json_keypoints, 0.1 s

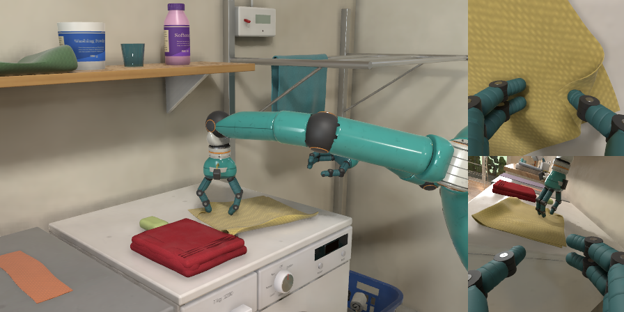R 497 170 936, 23 96 -17, 93 -16 33, 45, tips 0 -32 145, 12 30 146, -12 30 146. L 584 502 868, 0 -1 -100, 79 61 0, 46, tips 0 33 145, 12 -30 146, -12 -30 146. Camera -362 1394 1317, 69 -69 -23, -71 -71 0
{"right": {"points": [469.4, 55.0, 956.5, 466.7, 175.2, 924.8, 527.1, 164.7, 946.3], "thumb": [0.0, -31.6, 145.3], "index": [11.5, 30.4, 146.2], "middle": [-11.5, 30.4, 146.3]}, "left": {"points": [583.8, 503.2, 987.7, 610.3, 522.3, 867.6, 557.9, 481.7, 867.8], "thumb": [0.0, 33.2, 145.2], "index": [11.5, -30.2, 146.1], "middle": [-11.5, -30.1, 146.2]}}

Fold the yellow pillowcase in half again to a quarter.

{"right": {"points": [469.6, 55.3, 956.3, 466.7, 175.5, 924.6, 527.6, 164.8, 946.2], "thumb": [0.0, -32.1, 145.3], "index": [11.5, 30.5, 146.1], "middle": [-11.5, 30.5, 146.2]}, "left": {"points": [586.9, 504.5, 985.6, 617.8, 527.1, 865.4, 556.1, 479.5, 865.8], "thumb": [0.0, 41.5, 145.0], "index": [11.5, -34.7, 147.1], "middle": [-11.5, -33.7, 147.0]}}
